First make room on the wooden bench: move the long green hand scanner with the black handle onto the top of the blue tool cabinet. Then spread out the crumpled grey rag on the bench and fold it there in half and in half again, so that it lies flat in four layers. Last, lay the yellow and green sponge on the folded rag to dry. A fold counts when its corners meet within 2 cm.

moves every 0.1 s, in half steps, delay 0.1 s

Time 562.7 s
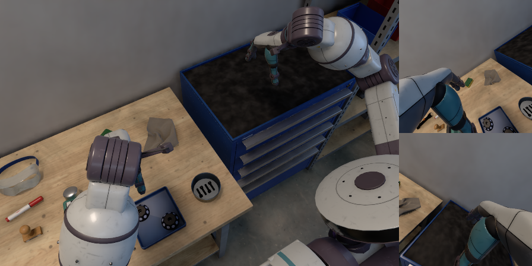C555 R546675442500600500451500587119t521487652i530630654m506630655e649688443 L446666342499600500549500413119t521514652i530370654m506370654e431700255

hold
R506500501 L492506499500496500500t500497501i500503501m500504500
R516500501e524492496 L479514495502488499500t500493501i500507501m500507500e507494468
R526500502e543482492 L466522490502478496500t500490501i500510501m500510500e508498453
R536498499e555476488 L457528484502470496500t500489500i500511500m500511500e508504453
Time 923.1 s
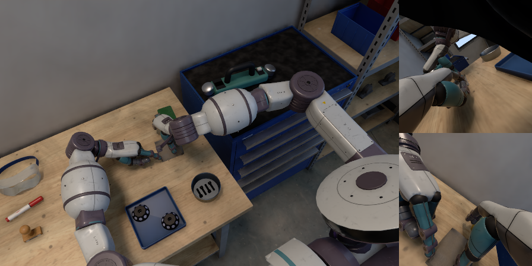C555 R453747420493599511445487583117t521489653i530625655m506628655e582692429 L428753398529595510410530470000t544404617i540364650m507450580e430715289

R494496499 L461500532e508494553
R496496498 L466500529e509492547
R496496498 L475500520
hold
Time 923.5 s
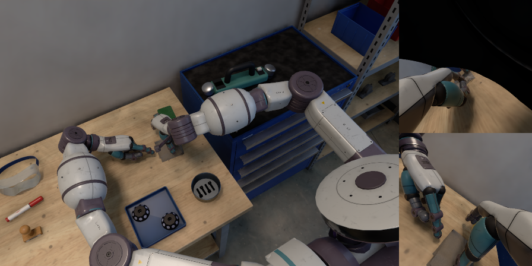C555 R452746419493599511445487583117t521489653i530625655m506628655e581692428 L421753404529595510410531470000t544404617i540364650m507450580e432714299

hold
hold
R506474501 L502474506497500510500
R511448505 L502448513495500518500
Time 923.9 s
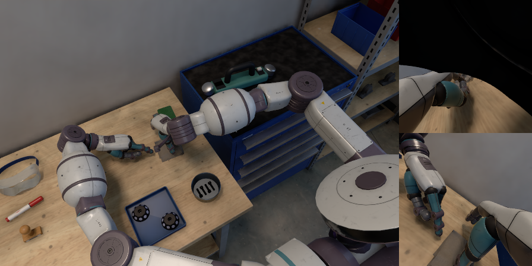C555 R452744420493599511445487583117t521489653i530625655m506628655e582691428 L420752405527596509409528470000t544404617i540364650m507450580e432713300

R528426505 L507430524494498523500
R547422504500502500500 L516430537493496525500e506446530
R573434507 L530446560492496520500e515452546
R595454509499502498500 L541466576494496512500e521468561
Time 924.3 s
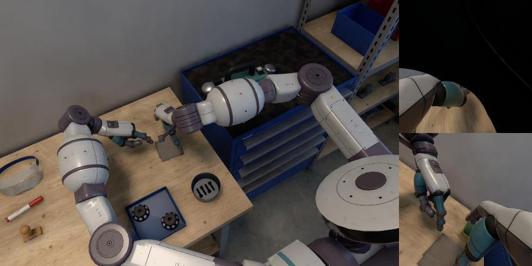C555 R462729420492599512446486583117t521489653i530625655m506628655e591682431 L423738413511599504406511467000t544404617i540364650m507450580e434703306

R605464510499504498500 L548480586496498508500e525480570
R605468507499504498500 L548484586499498508500e526482572
R607468506499504498500 L546482583499498508500e531480569
R607464506 L549480583499496508500
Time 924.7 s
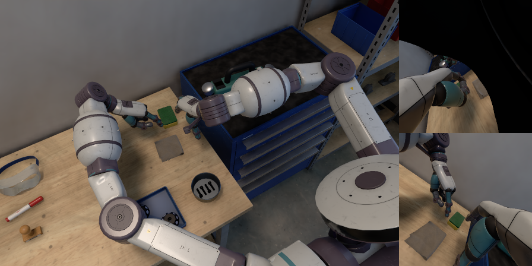C555 R485721422492599512448486584117t521489653i530625655m506628655e610678437 L433734431505600501406505465000t544404617i540364650m507450580e440698322

R607464506499504498500 L552484584499496508500
R606466508 L554488580499498508500
R602470506498504497500 L558500562499498506500e529488545
R595470506 L561510545e517494527
